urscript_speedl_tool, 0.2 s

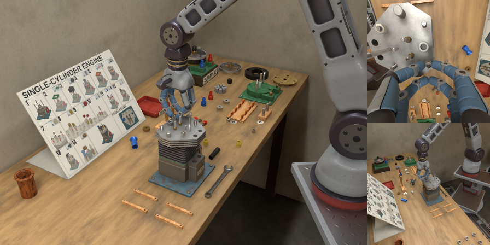R -17 574 1011, 0 100 0, -83 0 56, 11, tips 18 -14 144, 18 13 145, -18 6 144, -18 -7 144. Base. Camera 761, 0 52 86, 100 0 0

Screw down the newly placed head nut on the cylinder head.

speedl(in_tool([0.006, 0.029, 0.001, -0.02, 0.00, -1.71]), a=5)
rq_move(237)
set_thumb([0.000, -0.005, -0.001])
set_index([0.000, 0.000, 0.000])
set_middle([0.000, 0.000, 0.000])
set_ring([0.000, 0.000, 0.000])
set_base([0.000, 0.000, 0.00])
